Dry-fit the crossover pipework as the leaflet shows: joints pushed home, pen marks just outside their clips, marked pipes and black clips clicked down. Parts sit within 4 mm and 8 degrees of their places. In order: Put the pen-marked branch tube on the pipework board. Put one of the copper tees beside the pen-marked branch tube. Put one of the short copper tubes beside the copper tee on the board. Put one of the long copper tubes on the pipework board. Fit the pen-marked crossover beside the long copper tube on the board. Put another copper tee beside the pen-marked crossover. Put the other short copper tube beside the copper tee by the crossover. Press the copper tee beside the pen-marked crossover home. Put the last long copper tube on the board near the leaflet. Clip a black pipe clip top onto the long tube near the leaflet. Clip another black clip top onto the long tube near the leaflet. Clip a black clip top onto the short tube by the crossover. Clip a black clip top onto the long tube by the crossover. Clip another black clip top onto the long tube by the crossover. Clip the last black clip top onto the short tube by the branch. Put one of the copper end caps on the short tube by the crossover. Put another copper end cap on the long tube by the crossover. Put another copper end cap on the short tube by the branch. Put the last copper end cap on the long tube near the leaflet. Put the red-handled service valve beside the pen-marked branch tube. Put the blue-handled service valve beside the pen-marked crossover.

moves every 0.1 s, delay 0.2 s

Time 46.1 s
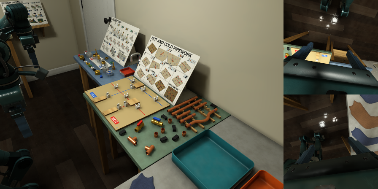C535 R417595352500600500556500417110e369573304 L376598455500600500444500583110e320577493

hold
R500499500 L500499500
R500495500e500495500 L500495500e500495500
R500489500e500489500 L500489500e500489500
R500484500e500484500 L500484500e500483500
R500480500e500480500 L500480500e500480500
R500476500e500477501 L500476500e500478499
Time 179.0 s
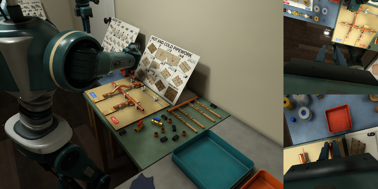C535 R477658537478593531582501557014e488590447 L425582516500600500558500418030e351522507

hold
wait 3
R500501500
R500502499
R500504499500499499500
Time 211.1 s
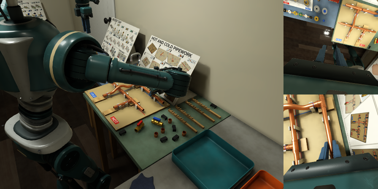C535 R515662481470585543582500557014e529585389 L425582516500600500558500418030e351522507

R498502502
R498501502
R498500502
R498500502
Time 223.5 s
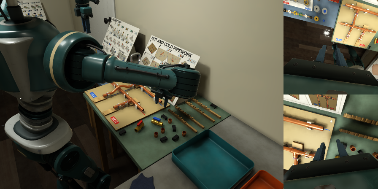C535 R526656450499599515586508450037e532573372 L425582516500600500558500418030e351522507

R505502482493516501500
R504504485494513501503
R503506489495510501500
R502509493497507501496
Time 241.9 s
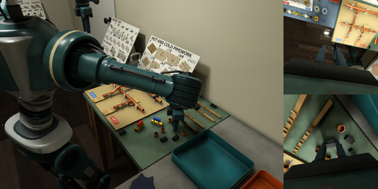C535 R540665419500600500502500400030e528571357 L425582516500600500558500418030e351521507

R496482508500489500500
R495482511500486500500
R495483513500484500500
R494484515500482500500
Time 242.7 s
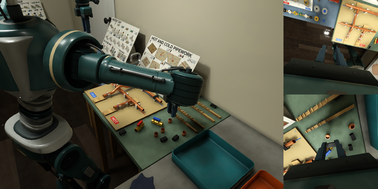C535 R536651429500600500541500409030e529569358 L425582516500600500558500418030e351521507

R489499525500482500500
R489500526500482500500
R488500525500482500500
R488500525500482500500
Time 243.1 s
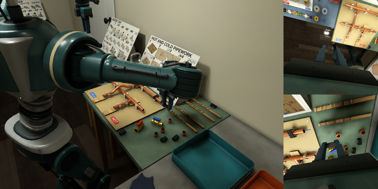C535 R531650439500600500564500423030e531570367 L425582516500600500558500418030e351522507

R489500526500482500500
R488501526500482500500
R488501526501481500500
R488501525501481500500
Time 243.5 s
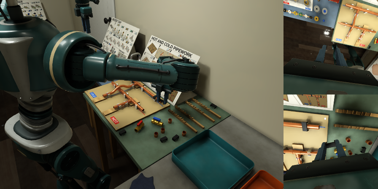C535 R526650450500600499583500444030e532571378 L425582516500600500558500418030e351522507

R488500525500482500500
R488499526500482500500
R489499526500482500500
R488500525500482500500e495499527
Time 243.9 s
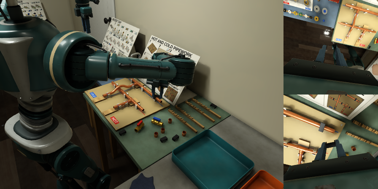C535 R520651461500600500595500469030e532573389 L425582516500600500558500418030e351522507

R488500525500482500500
R488500526501482500500
R488501526501482500500
R488501526500482500500
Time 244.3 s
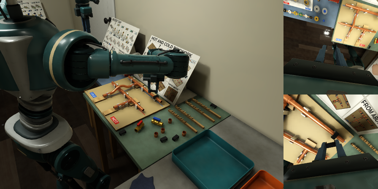C535 R515650472500600500600500496030e529573401 L425581516500600500558500418030e351521507

R489501526500482500500
R489500526500482500500
R489500525501482500500
R489500524501482499500
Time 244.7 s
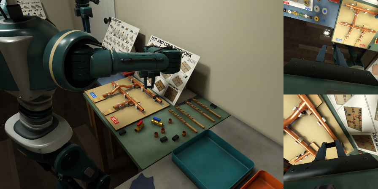C535 R510651484500600500597500524030e525575412 L425582516500600500558500418030e351521507

R490501523500483499500
R491503520500486500500
R493506515500489500500
R495508510500493500500
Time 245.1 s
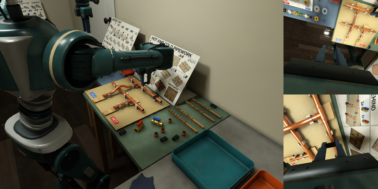C535 R506651494500600500587500548030e520576422 L425582516500600500558500418030e351521507

R497509507500496500500
R499510503501498500500
R499509501e499501502
R500507500
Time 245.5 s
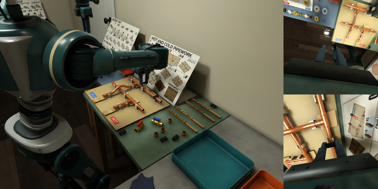C535 R504655498500600500582500557030e516579427 L425582516500600500558500418030e351521507

R500503500500500500500
hold
R500501500
hold
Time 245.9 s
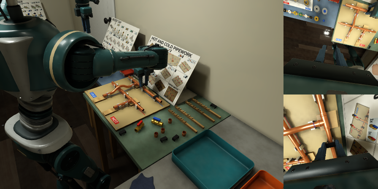C535 R504657498500600500582500557030e515579428 L425582516500600500558500418030e351522507

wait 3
R500501500
R500502500
R500503500
R500504500
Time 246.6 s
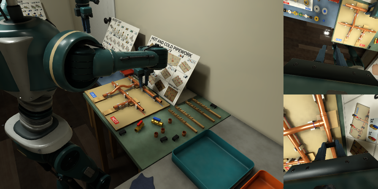C535 R504658498500600500582500557030e515579428 L425582516500600500558500418030e351522507

R500504500
R500504500
R500505500
R500505500
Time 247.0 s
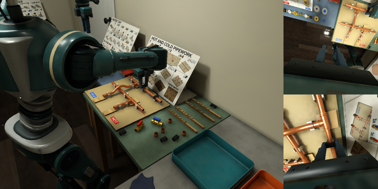C535 R504659498500600500582500557030e515580428 L425582516500600500558500418030e351522507

R500504500
R500503500
R500504500
R500505500
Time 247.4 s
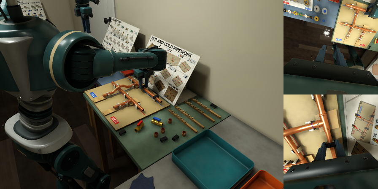C535 R504661498500600500582500557030e514581428 L425582516500600500558500418030e351522507

R501505500
R501506500
hold
hold
hold
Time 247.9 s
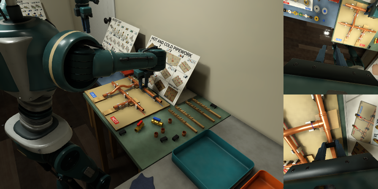C535 R503661498500600500582500557030e514582429 L425581515500600500558500418030e351522507

hold
hold
hold
hold
R501505500
R501504500
R501503500
R501501500
R501500500
R501499500
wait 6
R501500500
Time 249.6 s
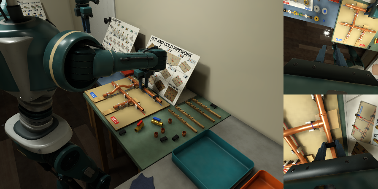C535 R503661498500600500582500557030e514582428 L425582516500600500558500418030e351522507

R501501500500500500514
R501501500500500500507
hold
hold
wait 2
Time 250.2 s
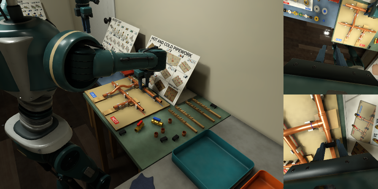C535 R504661498500600500582500557037e514582428 L425582516500600500558500418030e351522507

R500498500
R500496500
R500493500
R500491500
R502488498500502500500
R503487494501504500500
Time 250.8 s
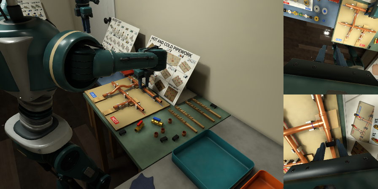C535 R504660498500600500582500557037e515581428 L425582516500600500558500418030e351522507

R506488489502507501500
R509489484503510501500
R513491478504513501500
R515493474504516502500e519492467
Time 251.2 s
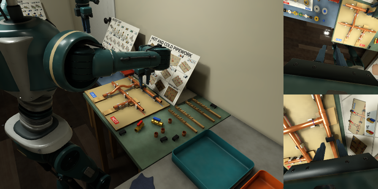C535 R505654496500600502585499552037e518578424 L425582516500600500558500418030e351522507

R516494472504517502500
R516494471505518502500
R517494470505518502500
R519495470505518501500
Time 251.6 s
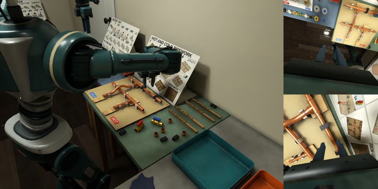C535 R511651485499600508595498531037e526575410 L425582516500600500558500418030e351522507

R521496471505518501500
R523497472505518500500
R526497472506517499500
R528497472506517499500e501493462
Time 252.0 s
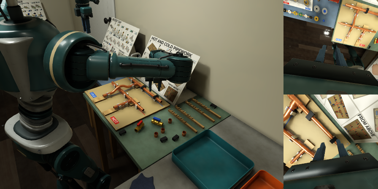C535 R520649472500599517600499504037e531574392 L425582516500600500558500418030e351522507

R531498472506518498500e499492464
R532499472506518498500
R532500472506517498500
R533499473506517497500
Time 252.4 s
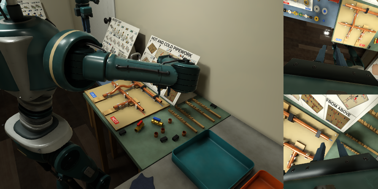C535 R532647460508597525597498477037e532571375 L425581516500600500558500418030e351521507

R532498473506518497500
R532498475506517498500
R534500482506516498500
R537503489505515497500
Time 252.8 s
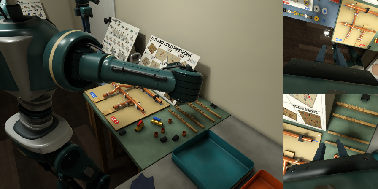C535 R546647448519594530588498452037e530569362 L425582516500600500558500418030e351521507

R540505499504512497500
R542507508504511497500
R543509516503510496500
R544510521503509496500e507509533
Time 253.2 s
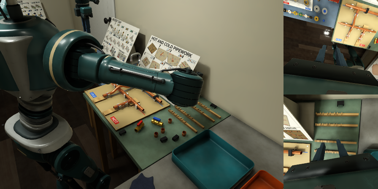C535 R562648443529590532575499434037e529569359 L425582516500600500558500418030e351521507

R543510522503508497500
R542509522503507497500
R536510519502506497500
R531511517501505497500
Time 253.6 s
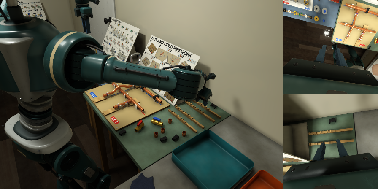C535 R581652451537587532565500424037e531574372 L425582516500600500558500418030e351522507

R524511514501504498500
R517511510
R513511507
R510511506
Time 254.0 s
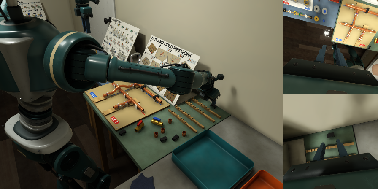C535 R595657459542585530559500419037e531580386 L425582516500600500558500418030e351522507

R507509506
R505508505
R504505504
R503503502
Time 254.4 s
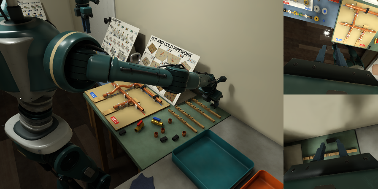C535 R599662461543585530558500419037e529584395 L425582516500600500558500418030e351522507

hold
hold
hold
hold
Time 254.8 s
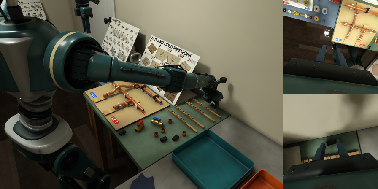C535 R600663462543585531558500419037e528586398 L425582516500600500558500418030e351522507

hold
R500501500
R500503501
R501506501500499500500
R501507501
R502507501500499500500
R502507502500498500500
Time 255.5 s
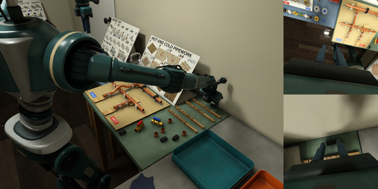C535 R601664463543585531559500419037e527587399 L425582516500600500558500418030e351522507

R501506501
hold
R500501500
R501500500500500500463
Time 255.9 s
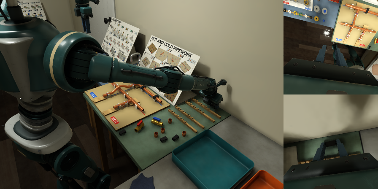C535 R601667463542585532561500420037e525590403 L425582516500600500558500418030e351522507

hold
R500500500
hold
hold
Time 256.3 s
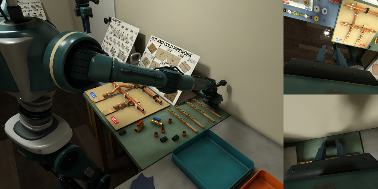C535 R601668463542585532561500420031e525590403 L425582516500600500558500418030e351522507

hold
R500499500
R500497500
R500494500
R500491499
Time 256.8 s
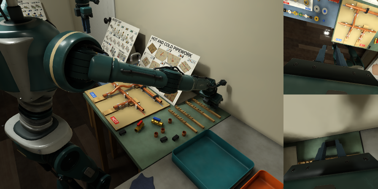C535 R601667463542585532561500421030e525590403 L425582516500600500558500418030e351522507

R497487498
R493484496500501500500
R488481492e511478472
R483479488500501500500
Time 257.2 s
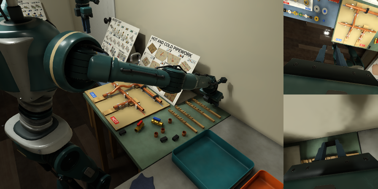C535 R600663463542585531560499420030e527587399 L425582516500600500558500418030e351522507

R475479485
R468481483500499501500
R462484481500497501500
R457488480500495500500
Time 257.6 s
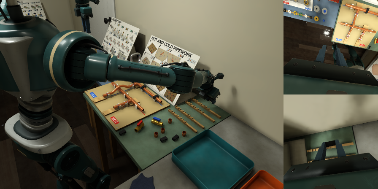C535 R592654457543585531559499420030e531578384 L425582516500600500558500418030e351522507

R454491481500492500500
R453493482500491501500
R452494483500491501500
R453495485500490500500
